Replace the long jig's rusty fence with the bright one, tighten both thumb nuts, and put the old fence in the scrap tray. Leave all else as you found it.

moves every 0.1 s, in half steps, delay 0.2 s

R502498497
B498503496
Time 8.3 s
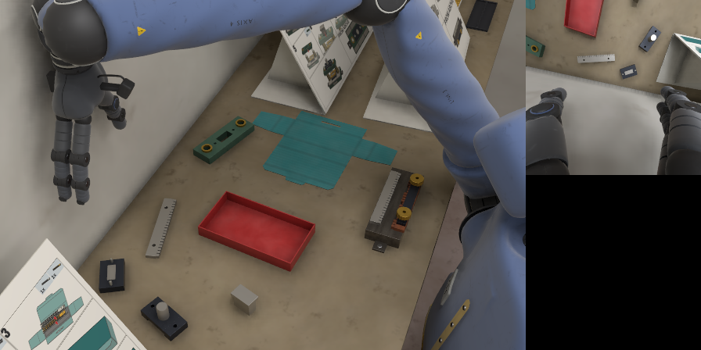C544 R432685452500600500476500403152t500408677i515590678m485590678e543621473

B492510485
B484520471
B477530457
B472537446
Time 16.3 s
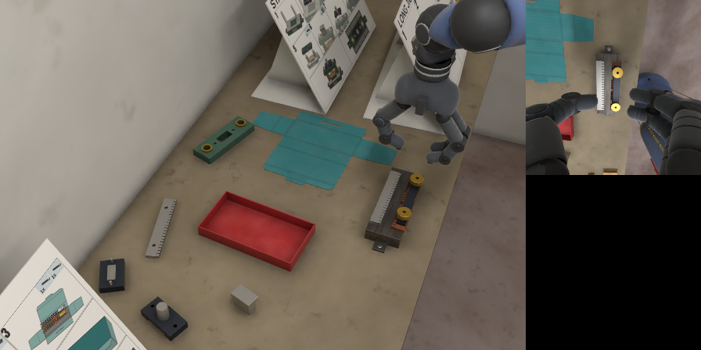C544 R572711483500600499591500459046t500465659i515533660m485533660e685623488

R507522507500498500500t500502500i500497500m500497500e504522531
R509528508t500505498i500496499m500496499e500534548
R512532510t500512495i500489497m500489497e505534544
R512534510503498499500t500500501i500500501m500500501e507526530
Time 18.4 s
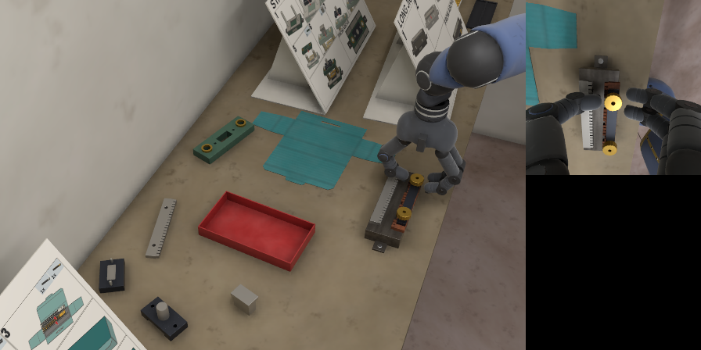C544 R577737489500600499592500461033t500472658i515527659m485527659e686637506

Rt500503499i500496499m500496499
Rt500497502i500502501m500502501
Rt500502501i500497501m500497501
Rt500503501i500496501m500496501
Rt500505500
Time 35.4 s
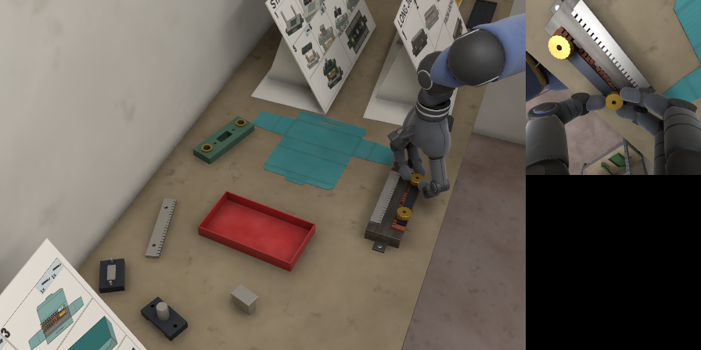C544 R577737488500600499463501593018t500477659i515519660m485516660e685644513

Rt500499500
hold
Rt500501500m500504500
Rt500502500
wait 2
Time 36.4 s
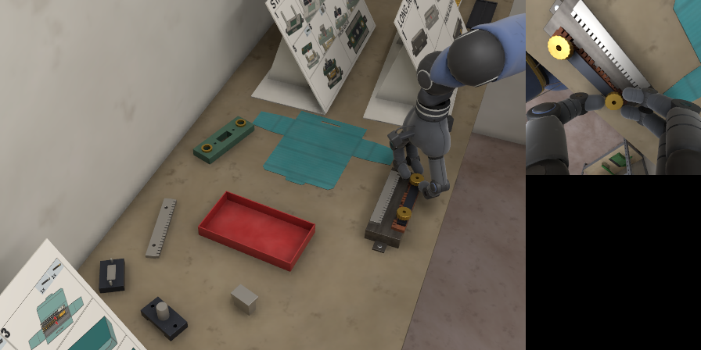C544 R577737489500600499466501594024t500476659i515523660m485523660e685644513

R497498498500560500500
R498498499501560498500
R501498498501560498500
R499496497500560500500
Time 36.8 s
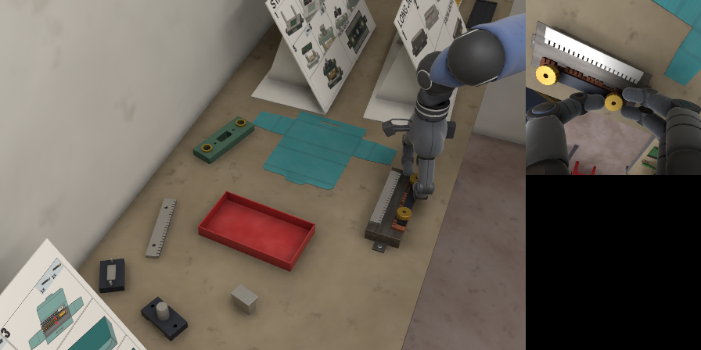C544 R577737489500600499510501599025t500476659i515523660m485523660e684646515

R498496499500560500500
R500498500500560500500
R501498498500560500500t500501499
R499498497500560500500
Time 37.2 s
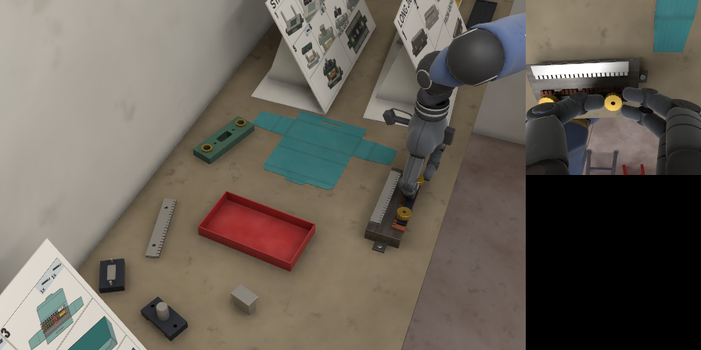C544 R577737489500600499554501584025t500475659i515523660m485523660e683648517

R499498497501560498500
R499498497501558498500
R499498497500558500500
R501498498500560500500
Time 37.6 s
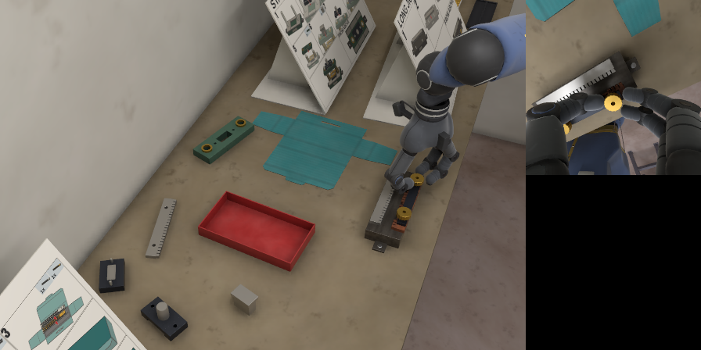C544 R577737489500600499586500551025t500475658i515523660m485523660e682649519

R501498498500560500500
R499496497501560498500
R501496498501560498500
R501498498500558500500
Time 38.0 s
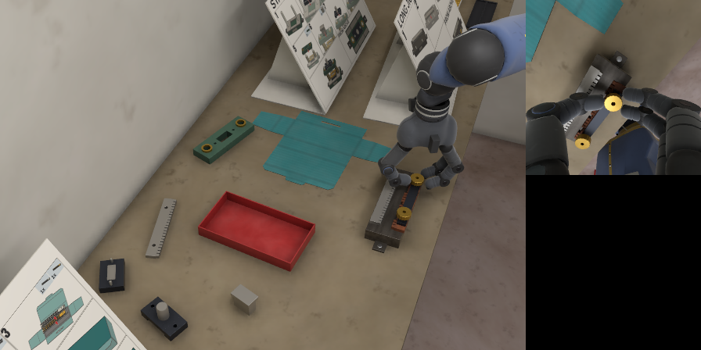C544 R577737489500600499600500507025t500475658i515523660m485523660e682651520

R501498498500560500500
R499498497500560500500t500501500
R500498496500560500500
R500498496501560498500
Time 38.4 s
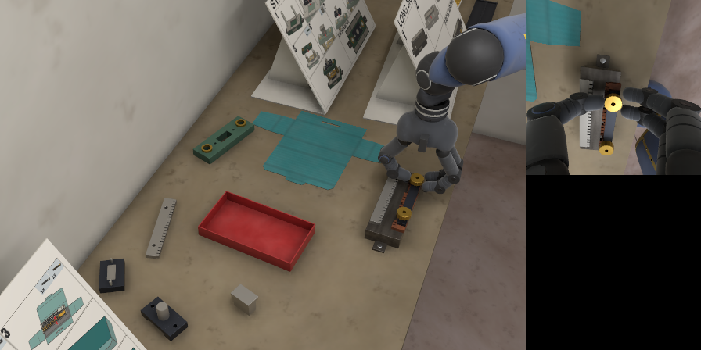C544 R577737489500600499592500461025t500476658i515523660m485523660e681653522

R499496497501558498500
R499496497500558500500
R501498498502560501500
R501498498502560501500
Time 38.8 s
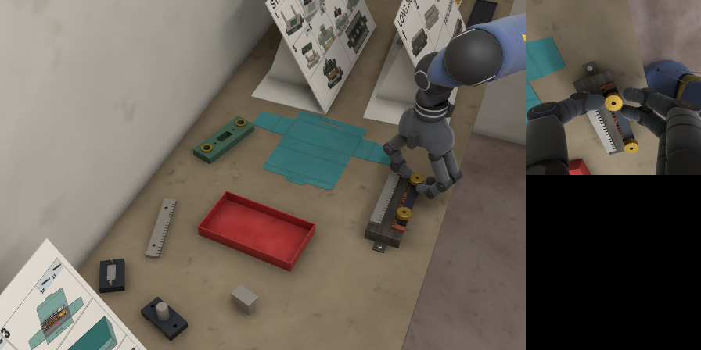C544 R577737489500600500566500424024t500476659i515523660m485523660e680652521

R500496496500560500500
R500498496500560500500
R499498497500560500500
R501498498500560500500
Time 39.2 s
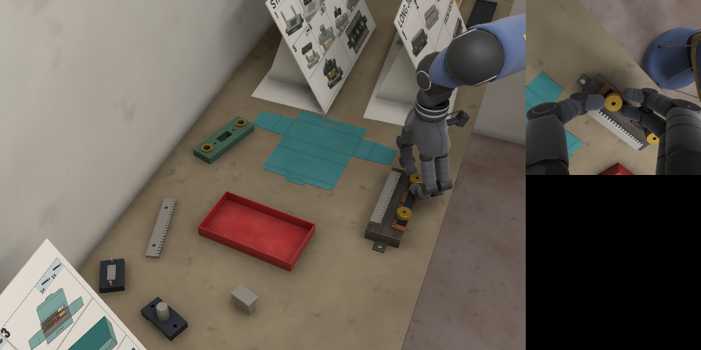C544 R577737488500600500524500403024t500476659i515523660m485523660e681653521

R499496497500558500500
R499496497500558500500
R499498497500560500500
R502498497500560500500
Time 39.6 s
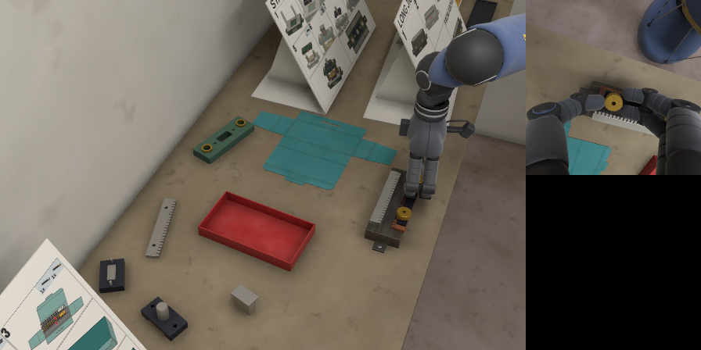C544 R577737488500600500479500402024t500476659i515523660m485523660e680653522

R500498496501560498500
R499498497501560498500
R499496497500560500500
R499496497500560500500
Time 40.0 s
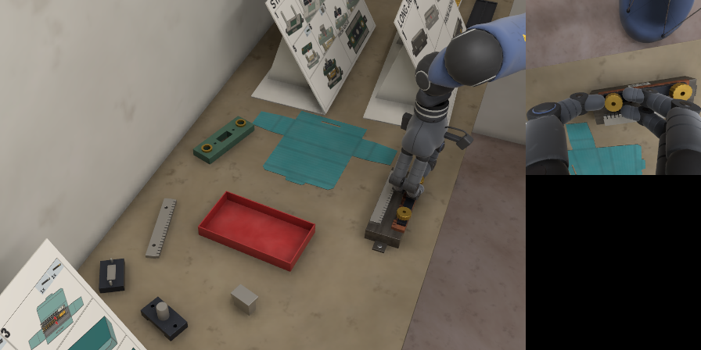C544 R577737488501600500437500423024t500476659i515523660m485523660e680652521

R499498497500560500500
R499498497500560500500
R499498497500558500500
R499498497500558500500
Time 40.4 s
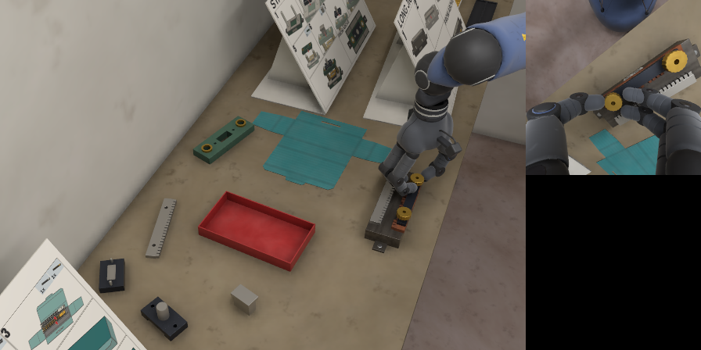C544 R577737488501600499409500459024t500476659i515523660m485523660e680653522

R500498496500560500500
R500496496501558498500
R499496497501536498500
R499498497502512501500
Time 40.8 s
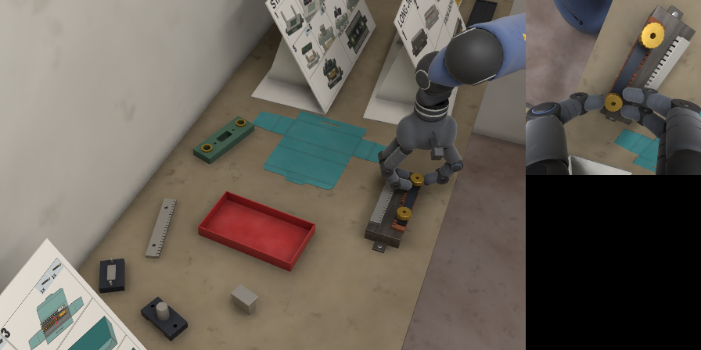C544 R577737488501600499400501504024t500476659i515523660m485523660e680653522

R498498499
R498498499500500500500
R499498497
hold
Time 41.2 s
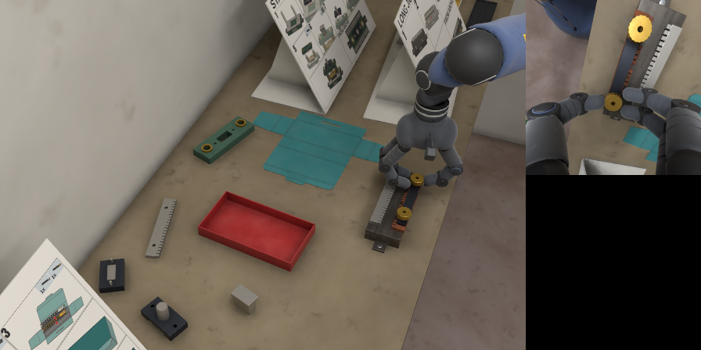C544 R576737488500600500401500515025t500476659i515523660m485523660e680653522

hold
Rt500500499i500495500m500495500
Rt500500499
Rt500501500i500495500m500495500
Rt500500501i500495500m500495500
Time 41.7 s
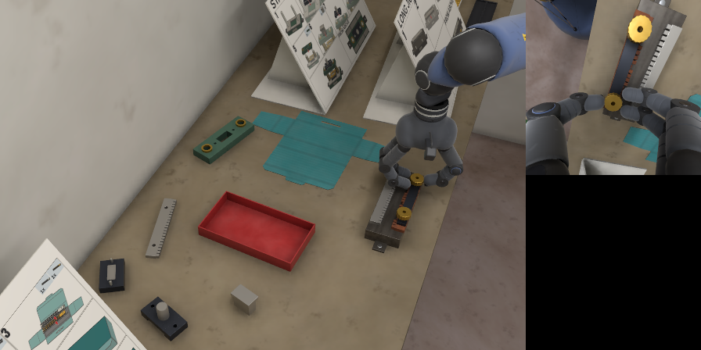C544 R576737488501600499401501515023t500475658i515521660m485521660e680653522

Ri500495500m500495500
Ri500495500m500498500
Rt500502499i500499499m500499499
Rt500504498i500498498m500498498
Rt500506498m500497498
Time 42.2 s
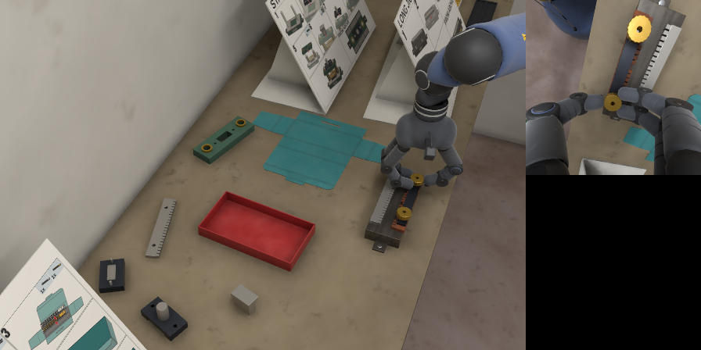C544 R576737488501600499401501515018t500475659i515515661m485516661e680653522

Rt500504498
Rt500505499i500497499m500496499
hold
Rt500505498
hold
Ri500496498m500496498
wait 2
R499496497500484500500
R499496497500454500500
R499498497500430500500t500505498
